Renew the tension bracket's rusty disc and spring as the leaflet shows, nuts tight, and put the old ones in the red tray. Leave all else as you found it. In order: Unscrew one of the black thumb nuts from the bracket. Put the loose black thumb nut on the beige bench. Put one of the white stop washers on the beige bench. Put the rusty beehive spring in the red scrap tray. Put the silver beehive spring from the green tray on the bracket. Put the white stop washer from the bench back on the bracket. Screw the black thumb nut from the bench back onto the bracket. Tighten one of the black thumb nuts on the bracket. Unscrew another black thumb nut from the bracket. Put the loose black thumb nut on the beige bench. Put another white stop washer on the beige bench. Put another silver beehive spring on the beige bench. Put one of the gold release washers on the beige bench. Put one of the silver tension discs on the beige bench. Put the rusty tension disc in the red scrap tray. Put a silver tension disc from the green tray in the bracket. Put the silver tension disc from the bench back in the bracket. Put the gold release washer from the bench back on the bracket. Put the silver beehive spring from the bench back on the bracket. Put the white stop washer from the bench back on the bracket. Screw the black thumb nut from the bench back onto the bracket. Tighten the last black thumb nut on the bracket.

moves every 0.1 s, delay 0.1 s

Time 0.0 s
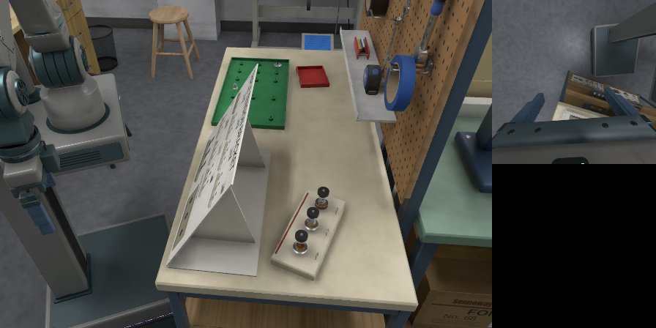C541 R411632374499600502468498595110e395523444

hold
B502500495
B507500483
B513500466
R500500500 B519499450
B524499437
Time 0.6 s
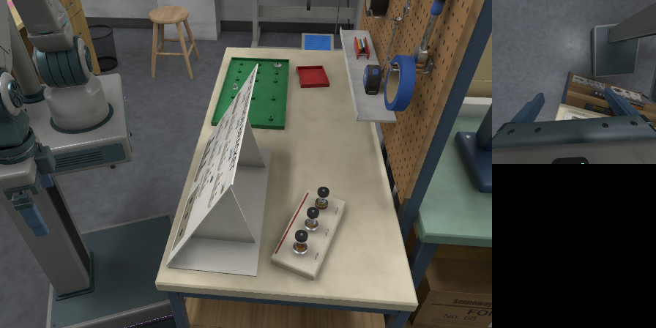C541 R408632372499600502476498597110e397523443

B528498429
R500500500 B529498427
B529498428
B526498435
B522499444
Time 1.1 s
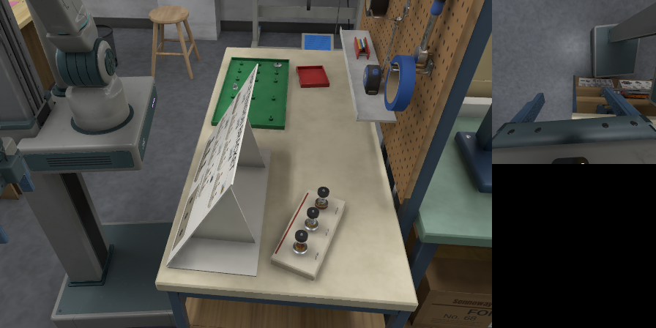C541 R397632370500600502498498600110e402523441

B517499458
R500500500 B511499475
hold
R501500500
hold
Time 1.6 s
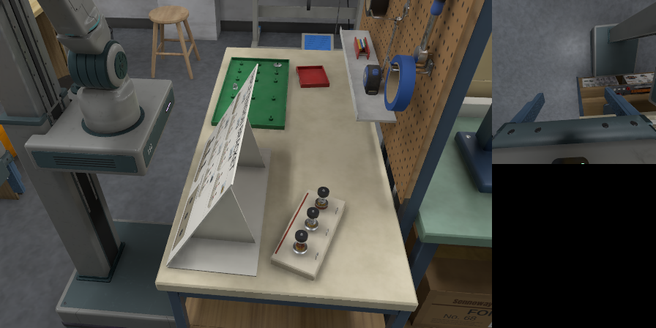C541 R392632369500600502509498600110e405523440

hold
hold
hold
R507499498500508500460 B500500500
R516498496500517500460
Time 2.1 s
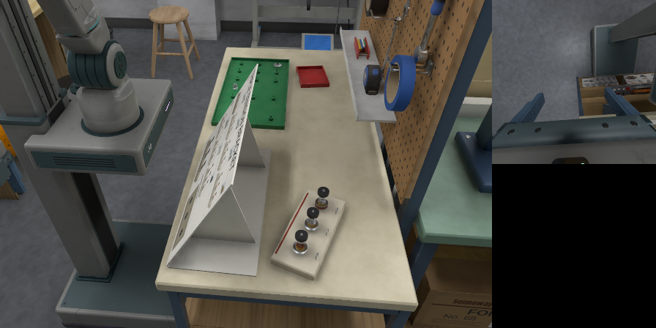C541 R393632369500600502510498600110e405523440

R530496492500529500460
R541494489500539500465
R551493487500544500500
R554493487500545500500
R556494486500545500500
